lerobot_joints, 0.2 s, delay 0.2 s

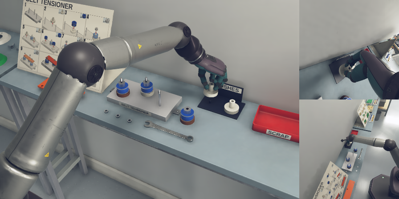R joints 15 49 7 55 -37 53 59, 731 -206 961, 0 0 -100, 59 -81 0, 10, tips 15 33 124, 24 57 125, 7 59 125, -10 42 56, -22 42 51. Torso joints 606. Base. Camera -100 -523 1641, 64 43 -64, 52 -85 -6
{"j1.pos": 14.9, "j2.pos": 48.9, "j3.pos": 6.6, "j4.pos": 55.0, "j5.pos": -37.3, "j6.pos": 52.8, "j7.pos": 59.2, "grip.pos": 10, "thumb_x.pos": 15.2, "thumb_y.pos": 33.2, "thumb_z.pos": 123.8, "index_x.pos": 23.9, "index_y.pos": 56.8, "index_z.pos": 125.3, "middle_x.pos": 6.5, "middle_y.pos": 59.0, "middle_z.pos": 125.1, "ring_x.pos": -10.3, "ring_y.pos": 42.2, "ring_z.pos": 56.2, "little_x.pos": -21.9, "little_y.pos": 42.0, "little_z.pos": 50.9, "t1.pos": 606.1, "forward.pos": 0.0, "left.pos": 0.0, "turn_left.pos": 0.0}

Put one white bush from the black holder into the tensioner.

{"j1.pos": 17.2, "j2.pos": 43.4, "j3.pos": 11.2, "j4.pos": 58.0, "j5.pos": -37.0, "j6.pos": 53.2, "j7.pos": 52.8, "grip.pos": 0, "thumb_x.pos": 16.2, "thumb_y.pos": 41.9, "thumb_z.pos": 121.7, "index_x.pos": 23.1, "index_y.pos": 52.3, "index_z.pos": 123.9, "middle_x.pos": 6.1, "middle_y.pos": 54.3, "middle_z.pos": 122.9, "ring_x.pos": -10.2, "ring_y.pos": 42.1, "ring_z.pos": 56.2, "little_x.pos": -21.2, "little_y.pos": 41.3, "little_z.pos": 50.8, "t1.pos": 606.1, "forward.pos": 0.0, "left.pos": -0.1, "turn_left.pos": 0.0}
